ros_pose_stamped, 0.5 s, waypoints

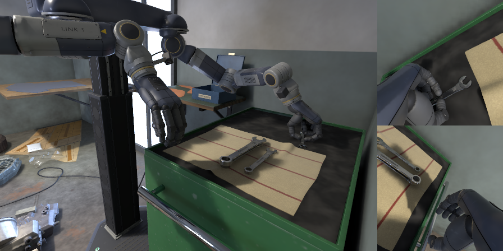R 438 -165 1042, 0 0 -100, 100 0 0, 42, tips 15 18 124, 21 75 125, 4 75 125, -13 75 122, -28 78 110. L 648 255 957, 0 0 -100, -97 -25 0, 0, tips 17 -34 106, 19 -56 108, 6 -44 72, -10 -40 64, -21 -39 58. Base. Camera 771 -475 1233, -61 71 -34, 75 66 3
right_pose: {position: {x: 0.4376, y: -0.1653, z: 1.0415}, orientation: {x: -0.708, y: -0.706, z: -0.002, w: 0.000}}
right_gripper: {position: 0.0423}
right_thumb: {thumb_x: 0.0148, thumb_y: 0.0180, thumb_z: 0.1242}
right_index: {index_x: 0.0210, index_y: 0.0755, index_z: 0.1254}
right_middle: {middle_x: 0.0040, middle_y: 0.0752, middle_z: 0.1254}
right_ring: {ring_x: -0.0125, ring_y: 0.0754, ring_z: 0.1219}
right_little: {little_x: -0.0278, little_y: 0.0777, little_z: 0.1095}
left_pose: {position: {x: 0.6478, y: 0.2547, z: 0.9567}, orientation: {x: -0.790, y: 0.613, z: 0.001, w: 0.001}}
left_gripper: {position: 0.0003}
left_thumb: {thumb_x: 0.0172, thumb_y: -0.0344, thumb_z: 0.1060}
left_index: {index_x: 0.0186, index_y: -0.0556, index_z: 0.1078}
left_middle: {middle_x: 0.0064, middle_y: -0.0439, middle_z: 0.0717}
left_ring: {ring_x: -0.0099, ring_y: -0.0401, ring_z: 0.0638}
left_little: {little_x: -0.0212, little_y: -0.0391, little_z: 0.0576}
base: {forward: 0.0000, left: 0.0000, turn_left: 0.000}

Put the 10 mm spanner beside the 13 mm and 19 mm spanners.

right_pose: {position: {x: 0.4376, y: -0.1653, z: 1.0416}, orientation: {x: -0.708, y: -0.706, z: -0.002, w: 0.000}}
right_gripper: {position: 0.0422}
right_thumb: {thumb_x: 0.0149, thumb_y: 0.0179, thumb_z: 0.1242}
right_index: {index_x: 0.0210, index_y: 0.0748, index_z: 0.1253}
right_middle: {middle_x: 0.0040, middle_y: 0.0753, middle_z: 0.1254}
right_ring: {ring_x: -0.0125, ring_y: 0.0748, ring_z: 0.1218}
right_little: {little_x: -0.0277, little_y: 0.0779, little_z: 0.1095}
left_pose: {position: {x: 0.6483, y: 0.2548, z: 1.0006}, orientation: {x: -0.790, y: 0.613, z: 0.000, w: 0.001}}
left_gripper: {position: 0.0000}
left_thumb: {thumb_x: 0.0177, thumb_y: -0.0393, thumb_z: 0.1042}
left_index: {index_x: 0.0196, index_y: -0.0504, index_z: 0.1059}
left_middle: {middle_x: 0.0064, middle_y: -0.0439, middle_z: 0.0675}
left_ring: {ring_x: -0.0098, ring_y: -0.0412, ring_z: 0.0600}
left_little: {little_x: -0.0210, little_y: -0.0400, little_z: 0.0551}
base: {forward: 0.0000, left: -0.0001, turn_left: 0.000}
